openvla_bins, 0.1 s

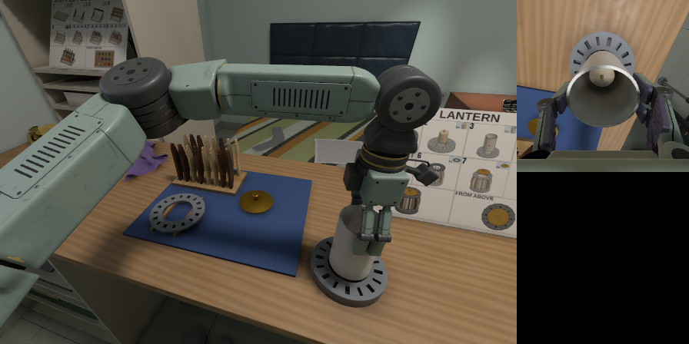R 192 105 444, 3 82 57, -8 57 -82, 81. Base. Camera 1265, -2 -82 -57

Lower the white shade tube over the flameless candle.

128 129 129 128 128 128 148 128 128 128
